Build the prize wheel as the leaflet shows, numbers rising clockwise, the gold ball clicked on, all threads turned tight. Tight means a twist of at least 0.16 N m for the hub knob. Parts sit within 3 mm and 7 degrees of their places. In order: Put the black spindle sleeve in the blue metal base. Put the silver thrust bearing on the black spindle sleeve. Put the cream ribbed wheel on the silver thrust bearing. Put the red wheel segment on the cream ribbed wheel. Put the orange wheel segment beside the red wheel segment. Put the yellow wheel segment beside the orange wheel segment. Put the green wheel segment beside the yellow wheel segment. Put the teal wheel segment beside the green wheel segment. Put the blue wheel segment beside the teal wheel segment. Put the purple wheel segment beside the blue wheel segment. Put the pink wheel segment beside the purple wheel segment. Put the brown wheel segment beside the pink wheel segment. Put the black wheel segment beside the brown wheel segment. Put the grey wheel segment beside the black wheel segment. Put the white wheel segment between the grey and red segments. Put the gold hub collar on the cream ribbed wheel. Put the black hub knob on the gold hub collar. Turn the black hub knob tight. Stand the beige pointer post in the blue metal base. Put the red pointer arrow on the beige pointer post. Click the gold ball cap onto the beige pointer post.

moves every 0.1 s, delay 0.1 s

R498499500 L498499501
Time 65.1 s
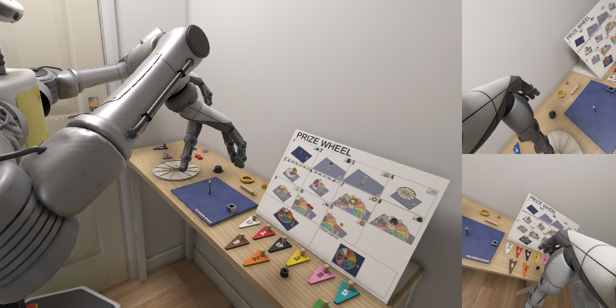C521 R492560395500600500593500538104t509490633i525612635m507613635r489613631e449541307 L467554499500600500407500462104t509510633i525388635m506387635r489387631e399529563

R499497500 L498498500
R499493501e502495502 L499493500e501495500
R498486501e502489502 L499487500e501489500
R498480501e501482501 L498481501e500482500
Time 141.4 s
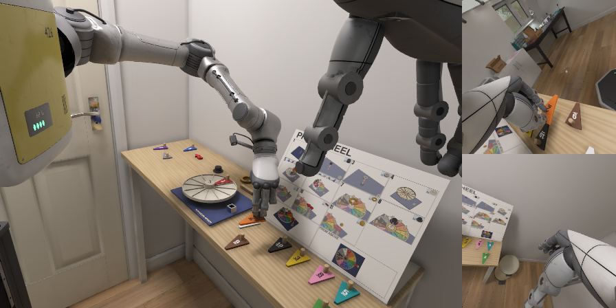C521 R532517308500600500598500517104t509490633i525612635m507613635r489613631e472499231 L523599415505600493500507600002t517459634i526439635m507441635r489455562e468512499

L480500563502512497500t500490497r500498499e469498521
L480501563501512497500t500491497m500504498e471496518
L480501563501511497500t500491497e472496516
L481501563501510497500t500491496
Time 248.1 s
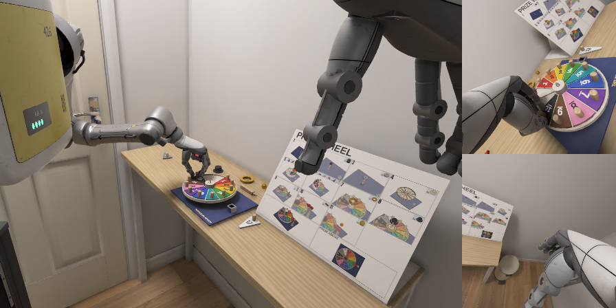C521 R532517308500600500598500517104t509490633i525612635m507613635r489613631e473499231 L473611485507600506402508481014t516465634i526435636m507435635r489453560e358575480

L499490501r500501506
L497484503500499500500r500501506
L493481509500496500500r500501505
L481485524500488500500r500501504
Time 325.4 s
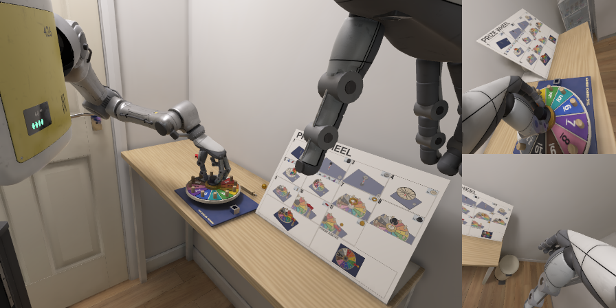C521 R533517308500600500598500517104t509490633i525612635m507613635r489613631e472499231 L489607469500600500402500522028t515470634i526429636m507423636r489456572e382556509

Lt501496500i499500500
Lt501496500
Lt501496500
Lt500497499i499504499m500504499
Lt501487495i499510497m500509497r500500497
L499500500500509500500t502476490i498515495m499514495
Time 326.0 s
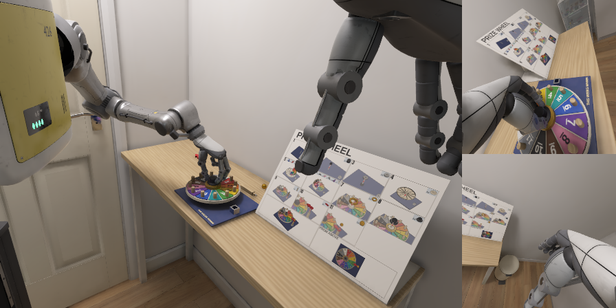C521 R533517308500600500598500517104t509490633i525612635m507613635r489613631e472499231 L488607469500600500402500522023t516465634i526428636m507422636r489456571e382556509

L499500500500525500500t503471488i498517495m499517494r500500497e512467522
L499500500500536500500t503472488r500500497
L499501501500541500500t503472488i498513496m501515495r500500497
L500501502500541501500t503472488i498510497r500500497e538451525
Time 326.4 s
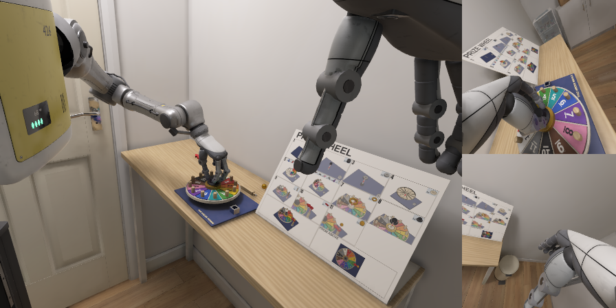C521 R532517308500600500598500517104t509490633i525612635m507613635r489613631e472498231 L488606469501600500417500556018t516463633i526434634m505425634r489456567e387544516

L501501504500541501500t502473489i498507498r500499497e539469515
L503500504500542501500t503474489i498507497m500513496r500499497e538487507
L504500503500543501500t502475489r500499497
L506500502500542501500t502476490r500499497
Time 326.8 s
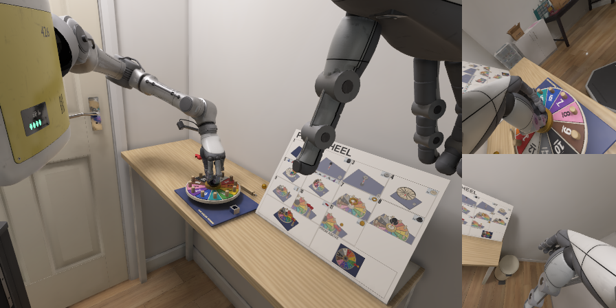C521 R532517308500600500598500517104t509490633i525612635m507613635r489613631e473499231 L486607469500600500462500592010t517460632i524442632m506425634r489455563e401530522

L507500500500542500500t501482493i500498501m500511497
L508500499499534499500t500489496i501495502m500508498r500499499
L508501497499518500500t500491497i501497502r500500501
L506501496500506500500t499497500i501496502m500504500r500500502
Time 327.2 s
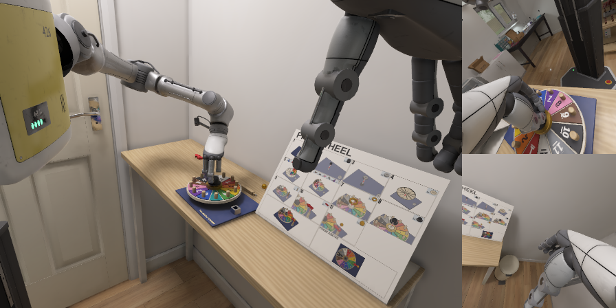C521 R532517309500600500598500517104t509490633i525612635m507613635r489613631e473499231 L487606470499600500512500599006t518455631i524440632m506427634r489454561e415533520

Lt499502501i501495502m501502500r500501503
L506501496t499502501r500501504
Lt499500500i500499501m500502500
Lt499498500i500501500m500503500
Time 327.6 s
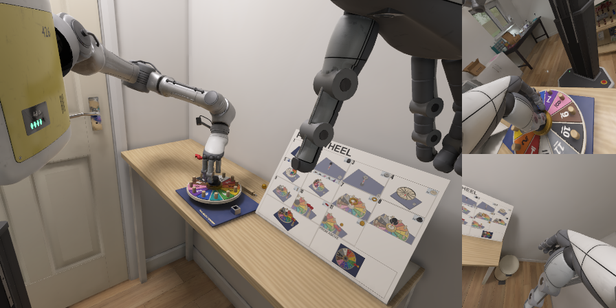C521 R532517308500600500598500517104t509490633i525612635m507613635r489613631e473499231 L487606470499600501513500599009t518457632i525435634m507429634r489455565e415533520

Lt499497500i500502500
Lt499500501i501500500m500501500r500500501
Lt499500500
Lt499499500i500501500m500502500
L507502497499510498500t499498499m500503499
L507502497499527498500t499499500
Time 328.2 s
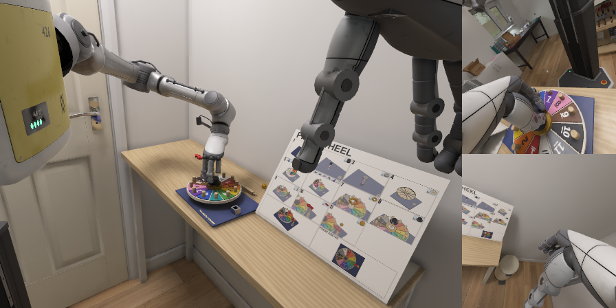C521 R532517308500600500598500517104t509490633i525612635m507613635r489613631e473499231 L487606470499600501514500599008t518456632i525437635m507429635r489455567e416533520

L507502496499530499500t499499500
L507501495499518499500t499499500
L506501494t499499500
Lt499500501
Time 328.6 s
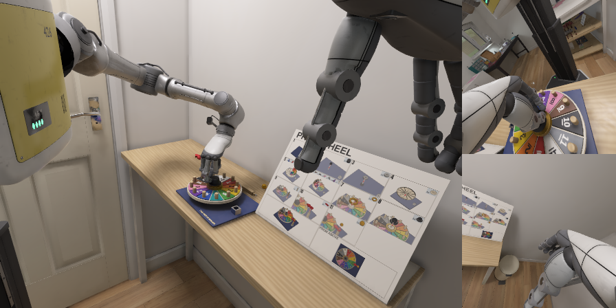C521 R533517309500600500598500517104t509490633i525612635m507613635r489613631e473499231 L487606471499600501543500590004t518454631i525437635m507431634r489455567e423535518

Lt499502501m500501500
Lt499500500m500502500
Lt499498500i500502500m500502500
Lt499497499i500502499m500503499
Lt499501501i500500499m500501500
Lt499501500i500499500
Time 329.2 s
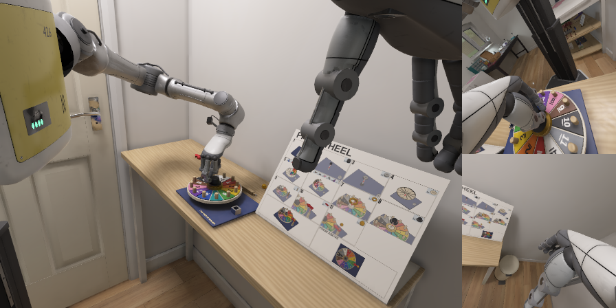C521 R532517309500600500598500517104t509490633i525612635m507613635r489613631e473499231 L487606471499600501543500590002t518454632i525439634m507431634r489455567e423535518

hold
L506502494499510499500t499500500
L506502494499527499500t499500501
L506501493499531499500t499501501
L506501492499519499500t499500501i500501500m500501500
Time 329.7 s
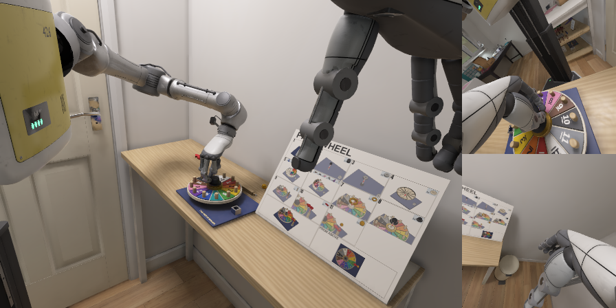C521 R532517309500600500598500517104t509490633i525612635m507613635r489613631e473499231 L487606471499600501557500582002t518453632i525438634m507432634r489455567e427535517

Lt499499500i500502500m500502500
Lt499499500m500502499
Lt499498499i499503499m500503499r500500499
Lt499496499i499504499m500503499
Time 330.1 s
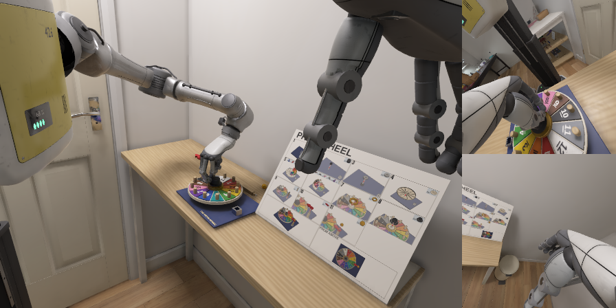C521 R532517308500600500598500517104t509490633i525612635m507613635r489613631e472499231 L488606471499600501569500572000t518451631i525439635m507433634r489455567e430536515

Lt500495498m500503499
Lt500494498i499504499m499503499r500500499
Lt500493498i499505498m499504499
Lt500492497i499506498m499505498r500500499
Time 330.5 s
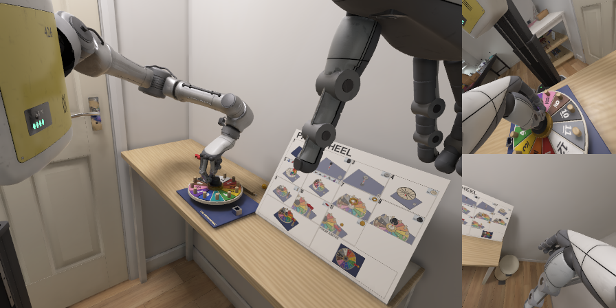C521 R532517308500600500598500517104t509490633i525612635m507613635r489613631e472499231 L488606471499600501570500572000t519450631i525440635m507435634r489455565e431536515

Lt499497499i500503499m500502499
Lt499500500i500501500m500501500
Lt497510502i500494501m500495501r500500503
L504501494499490499500t496522503i501486501m500489502r500501506
L507501492500471499500t495526503i501485500m500488501r500501506
L510501491500456499500t495530504i500489500
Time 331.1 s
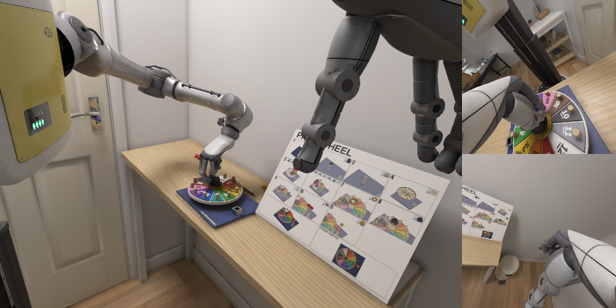C521 R532517308500600500598500517104t509490633i525612635m507613635r489613631e472499231 L488606470499600500566500575003t519451630i525433635m506430635r489456568e429536515

L512500492500451499500t494533504e469496507
L510501496500450499500t494532503e464492508
L506502499499450499500t496526501
L500500500499450499500t501495501i500504500m500503500
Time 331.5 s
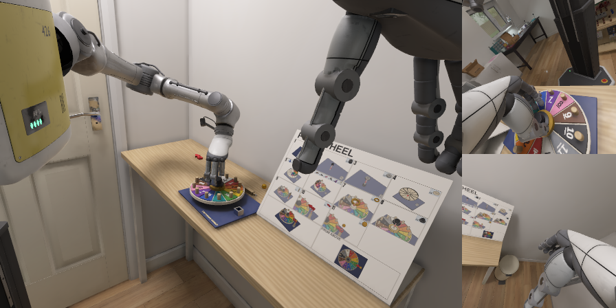C521 R532517308500600500598500517104t509490633i525612635m507613635r489613631e472499231 L491607467499600501506499600043t513482634i525423635m506422635r489457571e417534519

L497498500500450498500t501491500i500505500m500505500
L497497498500461498500t501492500i500505500
L498498498499480498500t501496500i500505500m500501500
Lt501495500i500505500m500501499
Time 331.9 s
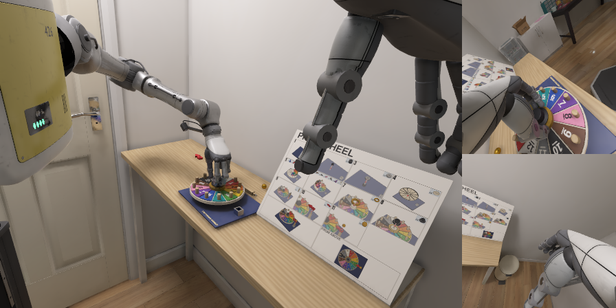C521 R532517308500600500598500517104t509490633i525612635m507613635r489613631e472498231 L491607467499600501444499583039t514480634i525427635m507422636r489457571e402532521

Li500505500
Lt501495500i500505500
Lt501495500i500505500
L498499500i500506500
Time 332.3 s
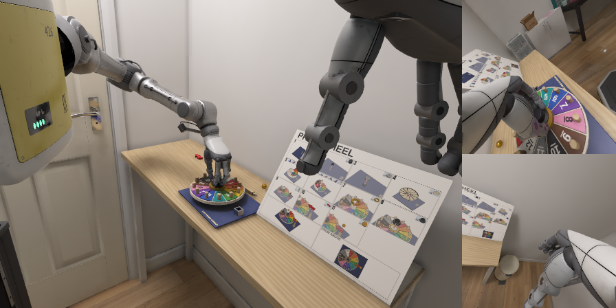C521 R533517308500600500598500517104t509490633i525612635m507613635r489613631e472498231 L491607467500600500440500580030t514474634i526433636m507423635r489457571e400532521

Lt501495500i500507499
Lt501496500i500508499
Lt501496500i500508499
Lt501496500i499508499
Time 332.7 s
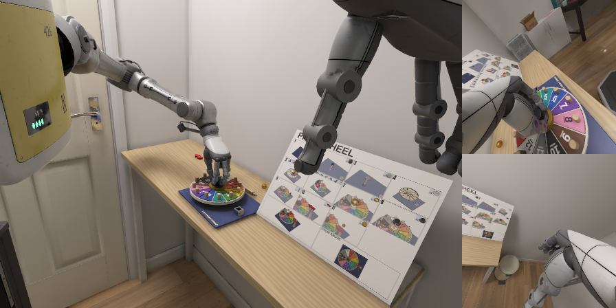C521 R532517308500600500598500517104t509490633i525612635m507613635r489613631e472498231 L491607467500600500440500580023t515469634i527437636m507423635r489457571e400532521

Lt501496500
Lt501496500
Lt501496500
Lt500496499i498506498m500503499
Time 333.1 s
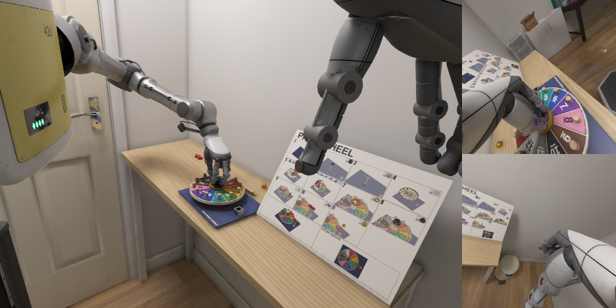C521 R532517308500600500598500517104t509490633i525612635m507613635r489613631e472498231 L491606467500600500440500580017t516465634i527441637m507423635r489457571e400532521

L499500501501503500500t501486495i497511496m500508498r500500498
L499501501501516500500t502476490i495517493m500513496r500500497
L500501501501529500500t503472488i495518492m500514495r500500497
L501500501500535500500t503473488m499515494r500500497
